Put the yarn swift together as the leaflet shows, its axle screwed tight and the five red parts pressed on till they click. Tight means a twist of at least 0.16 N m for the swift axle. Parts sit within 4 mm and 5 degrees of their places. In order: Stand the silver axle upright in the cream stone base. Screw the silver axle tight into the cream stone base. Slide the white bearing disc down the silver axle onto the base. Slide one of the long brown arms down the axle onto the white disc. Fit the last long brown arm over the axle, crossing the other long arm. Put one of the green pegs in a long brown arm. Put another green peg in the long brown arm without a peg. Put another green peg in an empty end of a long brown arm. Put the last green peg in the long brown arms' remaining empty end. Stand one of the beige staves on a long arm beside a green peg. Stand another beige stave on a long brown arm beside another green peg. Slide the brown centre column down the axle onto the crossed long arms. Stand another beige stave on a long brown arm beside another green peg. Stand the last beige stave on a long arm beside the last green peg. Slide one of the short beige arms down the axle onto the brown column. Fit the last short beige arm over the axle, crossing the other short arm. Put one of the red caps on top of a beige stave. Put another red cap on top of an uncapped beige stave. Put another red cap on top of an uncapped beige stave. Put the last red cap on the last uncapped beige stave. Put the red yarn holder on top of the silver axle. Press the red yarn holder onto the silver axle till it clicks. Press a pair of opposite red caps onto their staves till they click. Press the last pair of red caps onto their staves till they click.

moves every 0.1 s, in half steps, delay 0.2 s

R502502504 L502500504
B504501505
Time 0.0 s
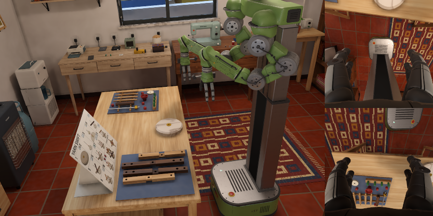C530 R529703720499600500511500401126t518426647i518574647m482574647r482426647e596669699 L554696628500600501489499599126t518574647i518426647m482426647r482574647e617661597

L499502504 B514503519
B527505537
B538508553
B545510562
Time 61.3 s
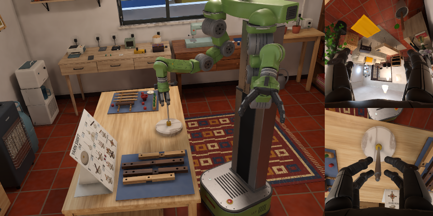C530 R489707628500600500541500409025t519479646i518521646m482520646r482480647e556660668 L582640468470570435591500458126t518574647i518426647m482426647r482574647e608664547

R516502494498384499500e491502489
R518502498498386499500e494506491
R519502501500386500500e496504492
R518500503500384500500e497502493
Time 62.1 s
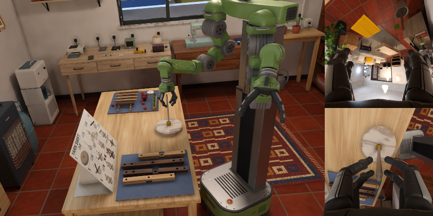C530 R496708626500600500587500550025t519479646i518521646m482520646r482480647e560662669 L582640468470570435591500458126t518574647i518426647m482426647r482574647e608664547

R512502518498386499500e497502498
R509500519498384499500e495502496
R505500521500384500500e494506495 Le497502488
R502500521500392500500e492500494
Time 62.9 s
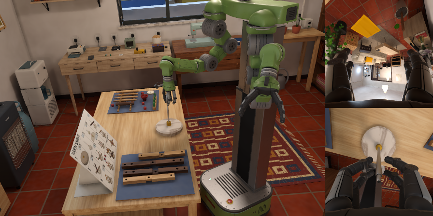C530 R497707632500600500457500590025t519479646i518521646m482520646r482480647e564662672 L582640468470570435591500458126t518574647i518426647m482426647r482574647e608664547

Re485500489
hold
Rt500504500i500495500m500496500r500505500
hold
Rt500504500i500495500r500505500
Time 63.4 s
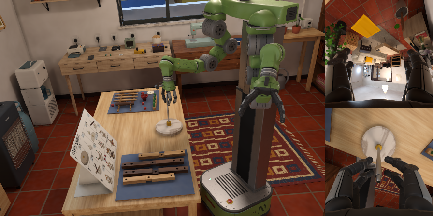C530 R497707633500600500454500589021t519482646i518519647m482518646r482482647e564662672 L582640468470570435591500458126t518574647i518426647m482426647r482574647e608664547

Rt500504500i500495500m500496500r500505500
Rt500504500i500495500m500496500r500505500
Rt500504500i500495500m500496500r500505500
Rt500504500i500495500m500496500r500505500
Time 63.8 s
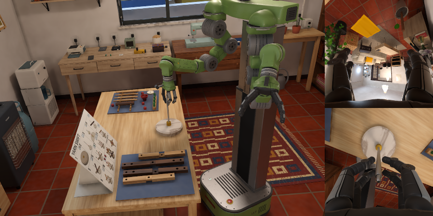C530 R497707633500600500454500589012t519486646i518514647m482515646r482487647e564662672 L582640468470570435591500458126t518574647i518426647m482426647r482574647e608664547

Rt500504500i500495500m500496500r500505500
Rt500499500i500500499m500496500r500505500
Ri500500499m500496500r500505500
Rm500496500
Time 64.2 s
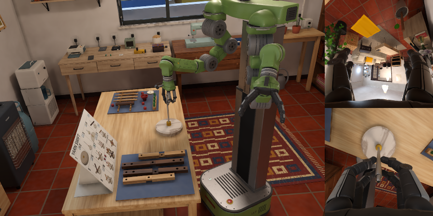C530 R497707633500600500454500589008t519488647i518512647m482509646r482493647e564662672 L582640468470570435591500458126t518574647i518426647m482426647r482574647e608664547

Rm500496500
Rt500502499i500497499m500498499r500504498
Rt500505498i500492497m500493497r500509496
R503502502500516500500t500508497i500487495m500489494r500514493
R505502496500546500500t500508497i500487494m500487494r500514493
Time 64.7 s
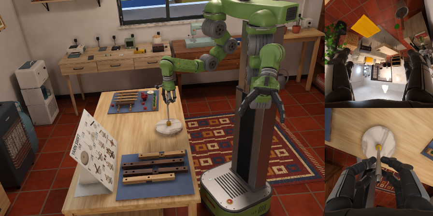C530 R497707633500600500454500589007t519488646i518511646m482508647r482495647e564662672 L582640468470570435591500458126t518574647i518426647m482426647r482574647e608664547

R506502492499578502500t500508497
R504504488499600502500i500488495
R502504487498610499500
R501502486498614499500
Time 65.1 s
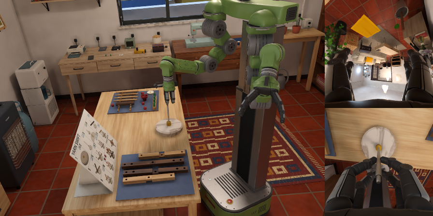C530 R498708630500600500512500599005t518489646i518510646m482507646r482496646e563666671 L582640468470570435591500458126t518574647i518426647m482426647r482574647e608664547

R495504486500614500500e472506477
R493504490500612500500e474498479
R491502491500612500500e474498479
R487502493498614499500e472500480
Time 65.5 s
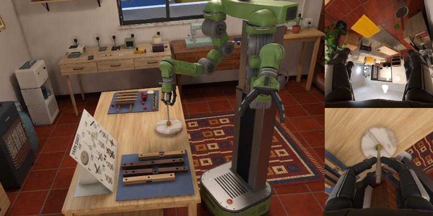C530 R496708627500600500581500559005t519490646i518510646m482507646r482496646e560668669 L582640469470570435591500458126t518574647i518426647m482426647r482574647e608664547

R485502497498614499500e472500480
R484502501500614500500e474498481
R485502504500614500500e474502481 Le495502489
R485500507499614502500e476504485 Le495498489
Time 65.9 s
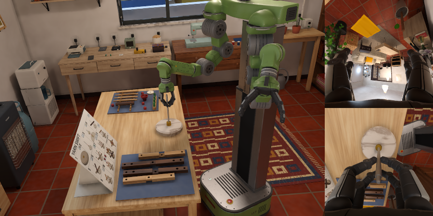C530 R493708626500600500598500481005t519489646i518510646m482507646r482496646e557667667 L582640469470570435591500458126t518574647i518426647m482426647r482574647e608664547

R487500511499612502500e479500488
R489500515500614500500e483496490
R490502517500614500500e484496491
R493502520500614500500e487500493
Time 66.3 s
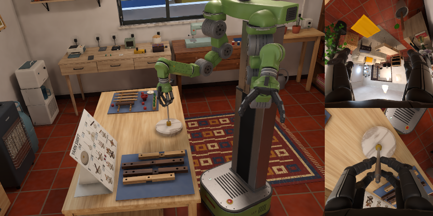C530 R490708627500600500562500422005t519489646i518510646m482507646r482496646e555668667 L582640468470570435591500458126t518574647i518426647m482426647r482574647e608664548

R498500520500614500500e491500496
R499500522500614500500e492500497
R504500522500614500500e497500498
R506500522500614500500e498502499
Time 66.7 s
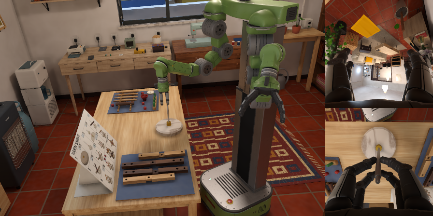C530 R489708631500600500485500401005t518489646i518509646m482507646r482496646e555668668 L583640468470570435591500458126t518574647i518426647m482426647r482574647e608664548

R510500520500614500500e501500498
R512500518502614501500e501498498
R513502517502616501500e501498498 Le494506484
R514502515500614500500e500506497
